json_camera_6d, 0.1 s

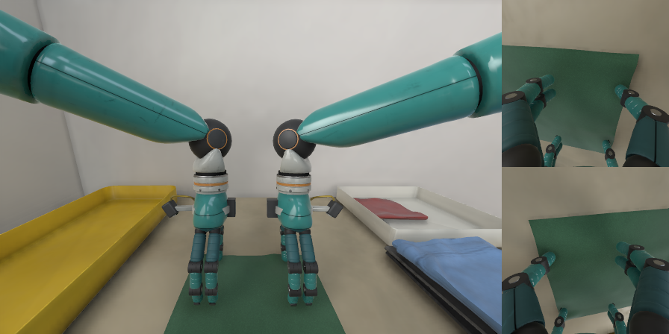R 74 189 323, 0 100 7, 1 7 -100, 91, tips 0 -55 145, 12 53 147, -12 53 147. L -69 188 324, 0 100 7, 0 -7 100, 90, tips 0 54 146, 12 -53 146, -12 -53 147. Base. Head 0 14. Camera 288, 0 -97 -25
{"right": {"position": [0.074, 0.189, 0.323], "rotation": [1.000, -0.002, 0.015, 0.015, 0.074, -0.997], "gripper": 0.091, "thumb": [0.000, -0.055, 0.145], "index": [0.012, 0.053, 0.147], "middle": [-0.012, 0.053, 0.147]}, "left": {"position": [-0.069, 0.188, 0.324], "rotation": [-1.000, 0.001, 0.004, 0.004, -0.075, 0.997], "gripper": 0.090, "thumb": [0.000, 0.054, 0.146], "index": [0.012, -0.053, 0.146], "middle": [-0.012, -0.053, 0.147]}, "base": [0.000, 0.000, 0.000], "head": [0.002, 0.250]}

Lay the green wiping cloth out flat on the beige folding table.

{"right": {"position": [0.075, 0.187, 0.338], "rotation": [1.000, -0.002, 0.015, 0.015, 0.073, -0.997], "gripper": 0.093, "thumb": [0.000, -0.058, 0.145], "index": [0.012, 0.054, 0.146], "middle": [-0.012, 0.054, 0.147]}, "left": {"position": [-0.070, 0.187, 0.338], "rotation": [-1.000, 0.000, 0.003, 0.003, -0.068, 0.998], "gripper": 0.093, "thumb": [0.000, 0.057, 0.146], "index": [0.012, -0.053, 0.146], "middle": [-0.012, -0.053, 0.147]}, "base": [0.000, 0.000, 0.000], "head": [0.002, 0.250]}
